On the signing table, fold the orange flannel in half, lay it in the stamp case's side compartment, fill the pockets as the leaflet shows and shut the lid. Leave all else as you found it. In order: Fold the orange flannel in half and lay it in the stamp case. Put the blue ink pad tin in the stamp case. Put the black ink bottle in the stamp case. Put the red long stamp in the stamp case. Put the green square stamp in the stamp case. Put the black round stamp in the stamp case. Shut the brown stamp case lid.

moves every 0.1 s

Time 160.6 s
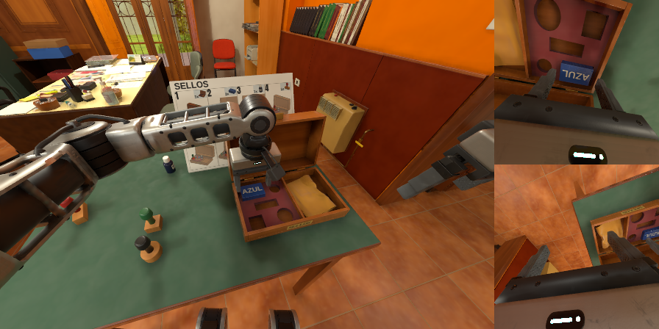C543 R584561298496598520401499484110e630530234 L504591324500600506403501477075e434545306

L490482488503502502500
L484486493503503502500
L475489496502504501500
L467491497502505501497
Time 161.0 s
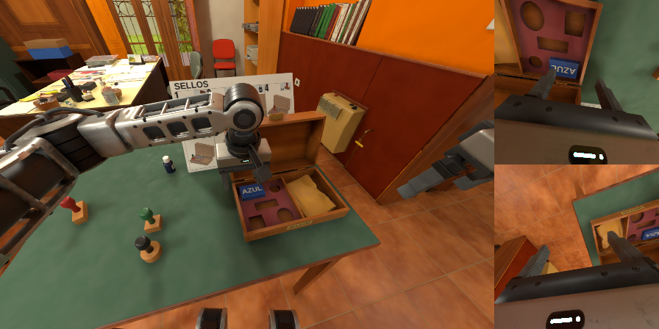C543 R584561298496598520401499484110e630530234 L495585321498599510402500482075e428541306

L459493496501506501509
L455495495501507500500
L454494496501508500497
L455493498501508500496
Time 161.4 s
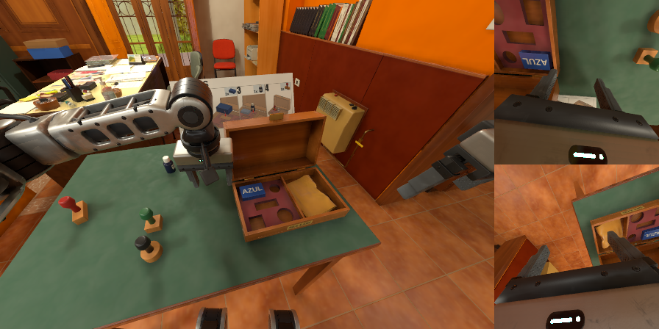C543 R584561298496598520401499484110e630530234 L476582320500599513400500493070e409541299

L460495499501507501500
L465497501501506501497
L468499505501506500500
L470501510501505500497e477497480
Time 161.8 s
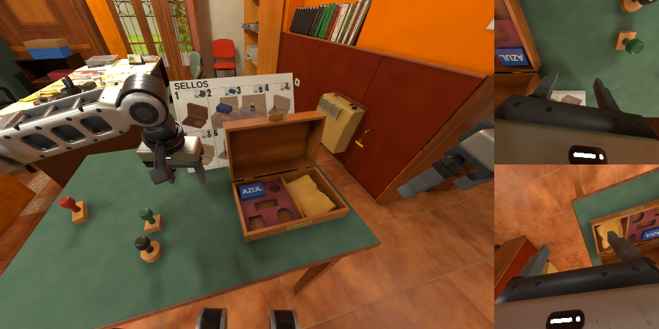C543 R584561298496598520401499484110e630530234 L461581321501599515400501503064e395540289

L471502516501505500500e482495483
L472502521501505500497
L471503525501504501500
L471505529501504501500
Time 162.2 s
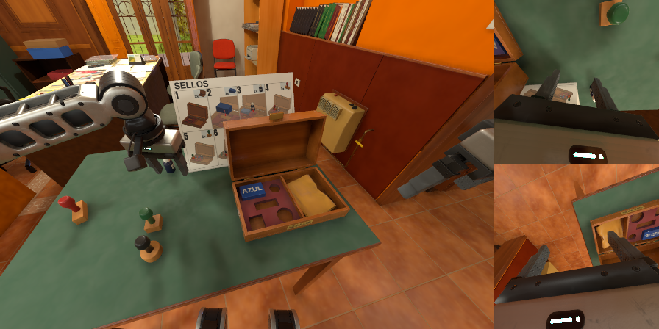C543 R584560298496598520401499484110e630530234 L448582331501599516400500510061e389538283

L472506534501504500500
L473505538501504500500
L475507540501504500500
L477510540501504500504
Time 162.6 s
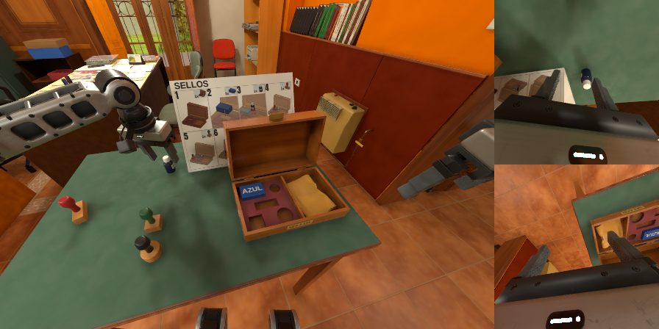C543 R584560298496598520401499484110e630530234 L437585347503599516401500516063e389539283

L481509534501503500500
L486506526501502500497
L493502514
hold
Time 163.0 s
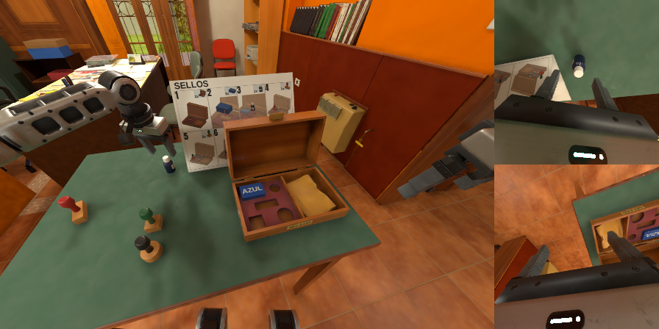C543 R584560297496598520401499484110e630530234 L432587356504599517402500519062e392540286

hold
L500500500
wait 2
L500504501
L499509502
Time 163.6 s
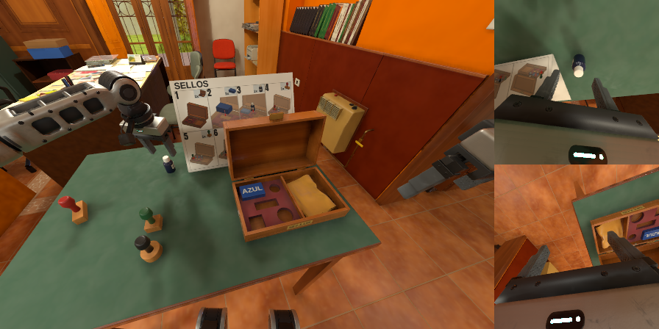C543 R584560298496598520401499484110e630530234 L432587356503598517402500519062e392541286

L498514502
L497516503
L498517502499500500500
L499516501e501502500
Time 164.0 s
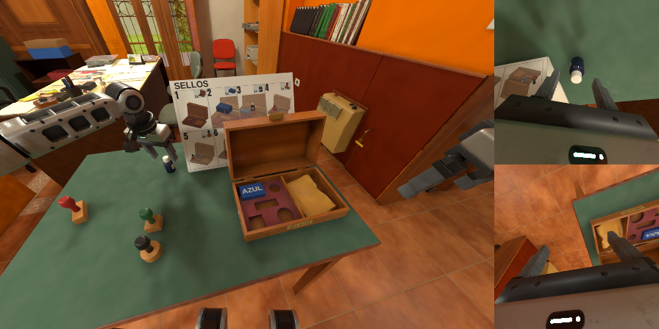C543 R584560298496598520401499484110e630530234 L431594357503599516402500519062e392543286

L500515500
L501514500
L501513500
L500510501
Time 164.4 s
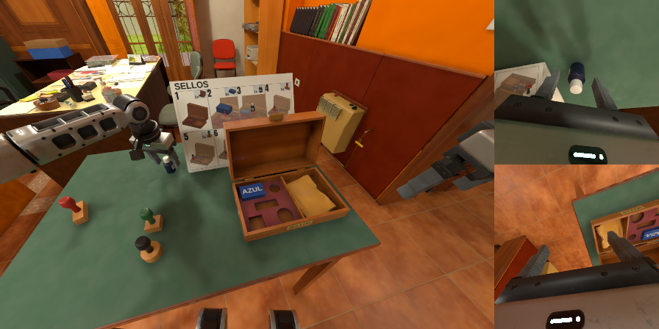C543 R584561297496598520401499484110e630530234 L431601357503599516402500519062e393545286

L500507501
L500506500
hold
hold
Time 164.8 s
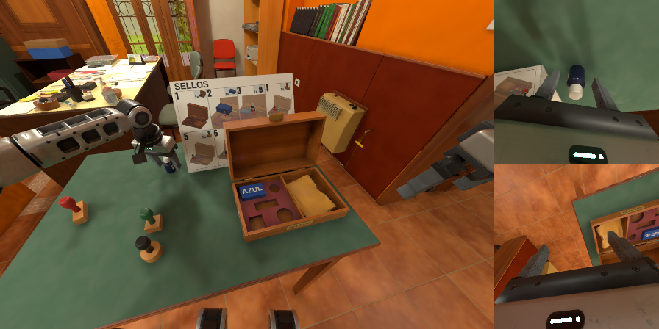C543 R584561298496598520401499484110e630530234 L431603357503599516402500519062e393546286

hold
L500500500500500500497
hold
L500500500500500500497
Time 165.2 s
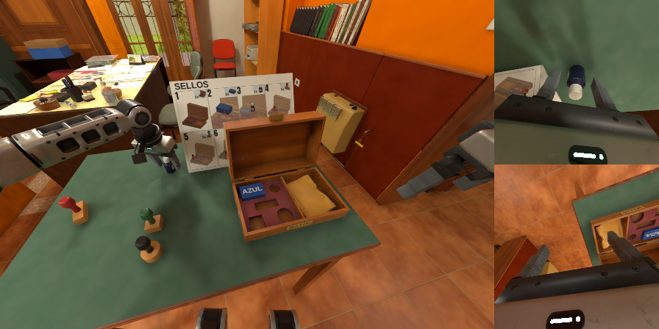C543 R584561298496598520401499484110e630530234 L431603357503599516402500519056e393546286

hold
L500500500500500500497
hold
L500500500500500500497
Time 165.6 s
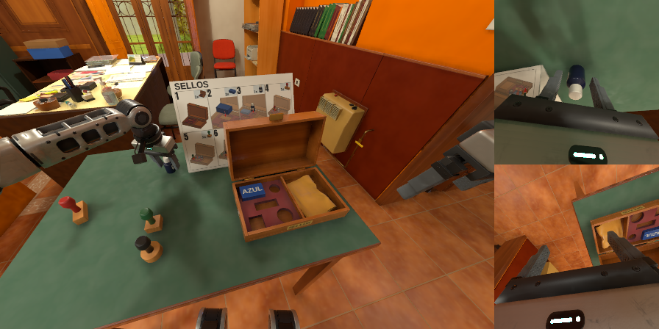C543 R584561298496598520401499484110e630530234 L431603357503599516402500519050e393546286

hold
L500500500500500500497
hold
L500500500500500500497
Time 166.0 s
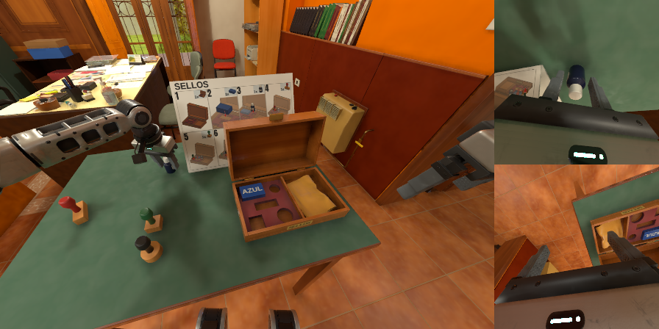C543 R584561298496598520401499484110e630530234 L431603357503599516402500519044e393546286

hold
L500500500500500500497
hold
L500500500500500500497
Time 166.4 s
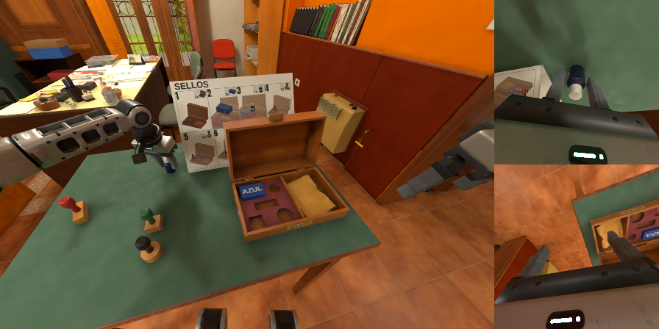C543 R584561298496598520401499484110e630530234 L431603357503599516402500519038e393546286

hold
L500500500500500500497
hold
L500500500500500500497
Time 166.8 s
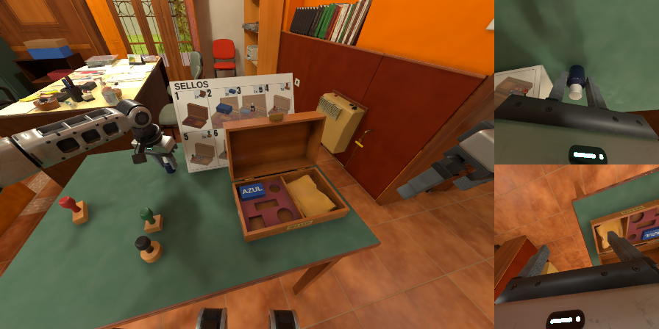C543 R584561298496598520401499484110e630530234 L431603357503599516402500519032e393546286

hold
L500500500500500500497
hold
L500500500500500500497
hold
L500500500500500500497
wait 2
L499495499
L499489499
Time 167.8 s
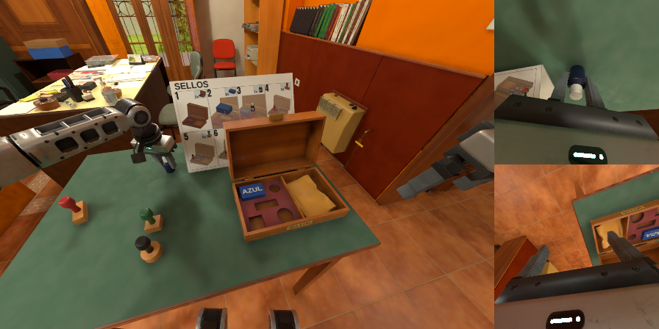C543 R584561297496598520401499484110e630530234 L431602357503599516402500519031e393546286

L500483499
L501480498
L501480497
L501481496
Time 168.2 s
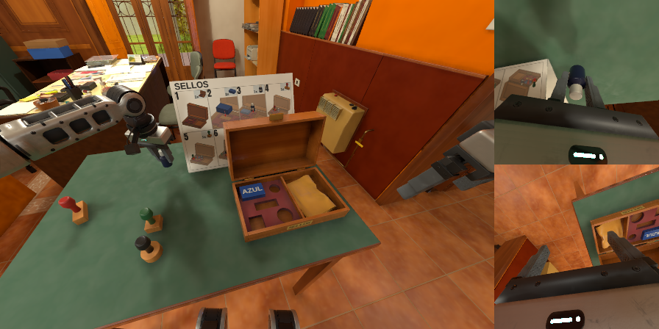C543 R584561298496598520401499484110e630530234 L431594356503599516402500519031e392543285

L504482491
L508482486500498500500
L514483477500497500500
L521484470500495500500
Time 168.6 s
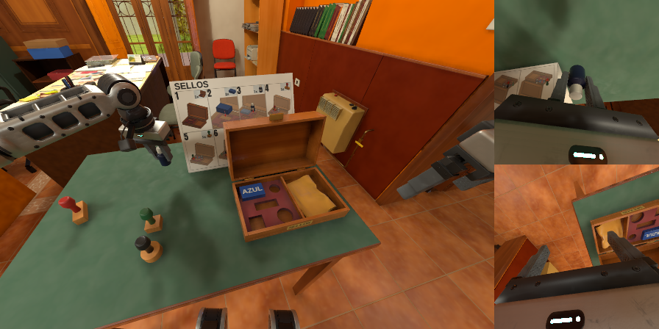C543 R584561298496598520401499484110e630530234 L436586348503599517401500515031e390541283

L526486464500494500500e495494495
L528488461500494500500e497494497
L529490461500493500500e499494500
L530492464499492500500e503497505
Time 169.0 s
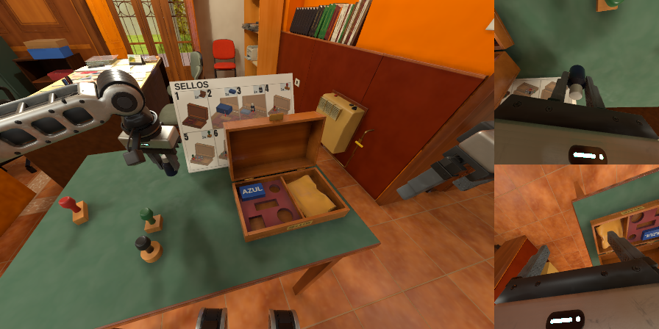C543 R584561297496598520401499484110e630530234 L448581332501598518400500505031e388538282

L531495468499492500500
L532498473499492499500
L536500476499491499500
L540500479500491500500
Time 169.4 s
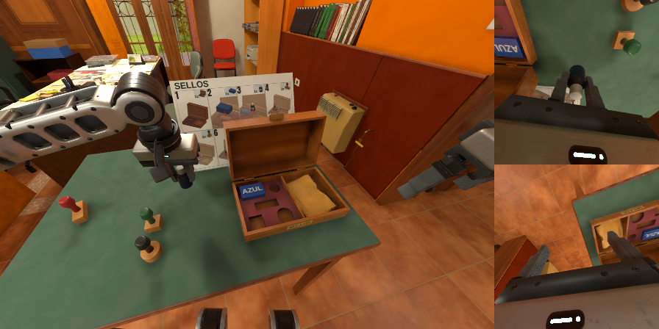C543 R584560298496598520401499484110e630530234 L463580320499599517400500492031e394539288

L539499484500491500500
L536499489500492500500
L535501497499494500500e533497521
L535501504499496499500e530488518
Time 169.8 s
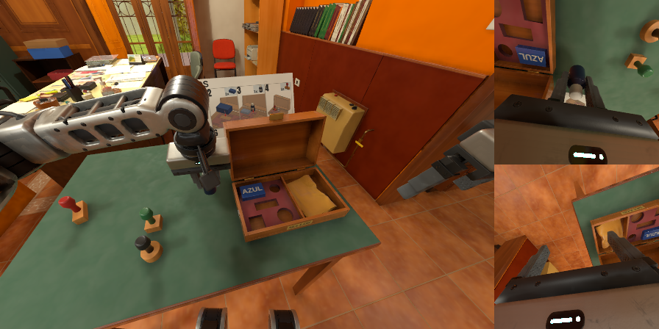C543 R584561298496598520401499484110e630531234 L479580317497599516402500482031e408539298

L537501508500497499500e534487517
L538502510501498500500
L538503511500498500500
L537504511500498499500
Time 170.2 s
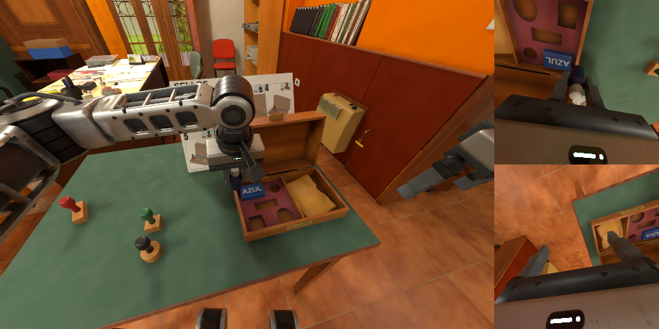C543 R584561297496598520401499484110e630530234 L495581322496599516402500478031e424536305

L536506510
L535507510500499500500
L532507509500499500500
L529508507
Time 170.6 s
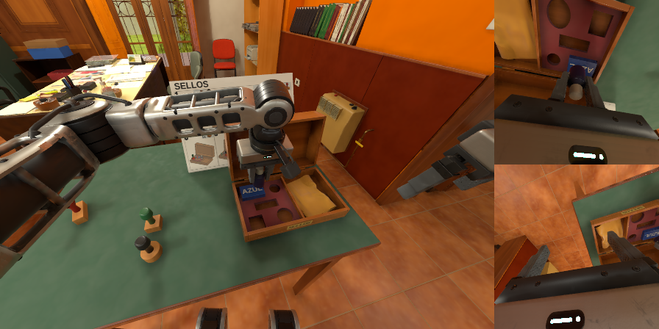C543 R584561298496598520401499484110e630530234 L509584326496599516403500476031e439537308

L525509507
L522510509
L520510511
L518510511501499500500
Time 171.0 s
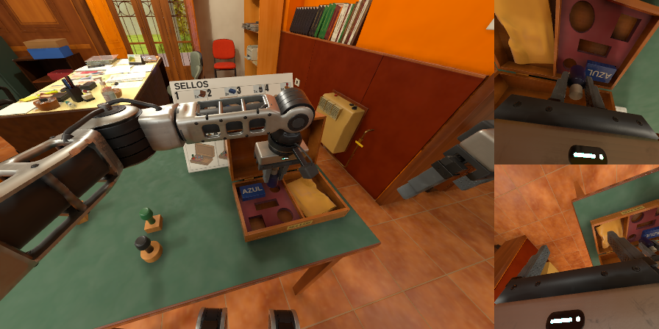C543 R584561298496598520401499484110e630530234 L519589330496599516403500476031e449539308

L515510510
L510510507
L505509504
L501508503
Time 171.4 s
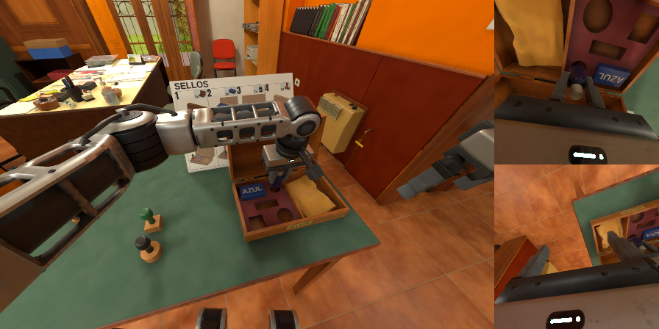C543 R584561298496598520401499484110e630530234 L523593332496599516403500475031e455541307

L499508502
L498508501
L499506501e498500500
L499503501e498499500
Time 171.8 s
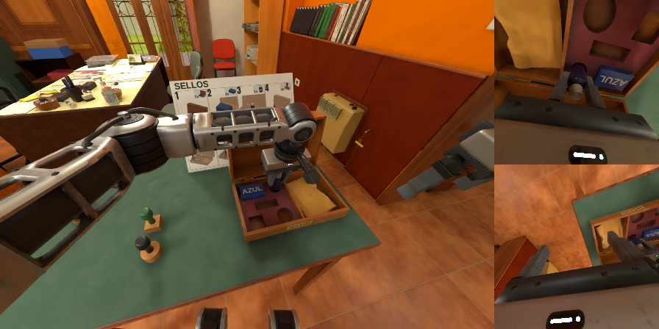C543 R584561297496598520401499484110e630530234 L522596333496599517403500475031e454542307

L499501501e498500500
Le499500500
hold
hold
L500501499
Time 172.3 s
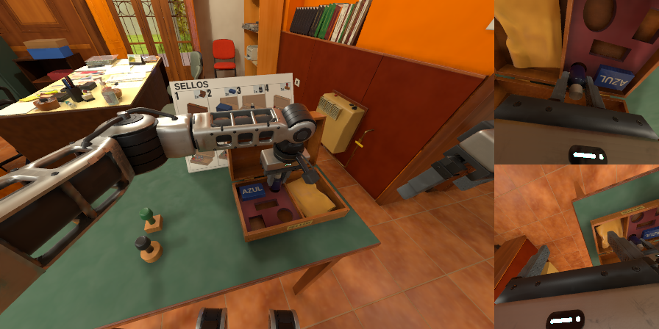C543 R584561298496598520401499484110e630530234 L522596333496599517403500475031e454542307

L500502498
L499503499
L499502500
L500502499
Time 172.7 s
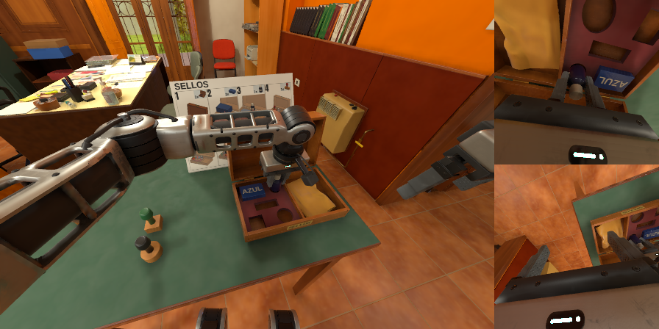C543 R584561298496598520401499484110e630530234 L522597333496599517403500475031e454542307

hold
hold
L500500500
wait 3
L499501499
L499502499
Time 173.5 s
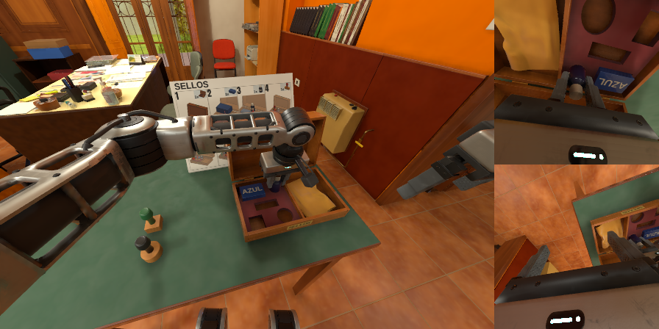C543 R584561298496598520401499484110e630530234 L522598332496599517403500475031e454543307

L500503500
L500503500
L500503500
hold
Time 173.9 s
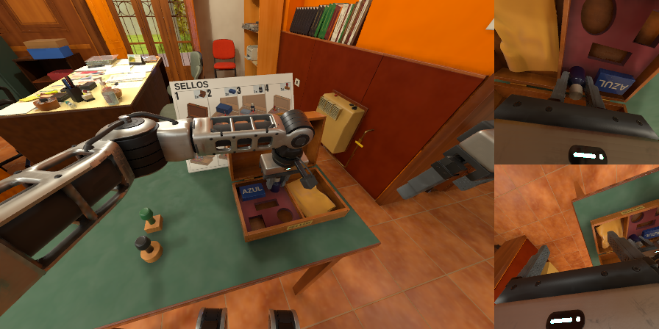C543 R584561298496598520401499484110e630530234 L522599332496599517403500475031e454543307

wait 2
L501501500
L501503500
L500504500
L499504500
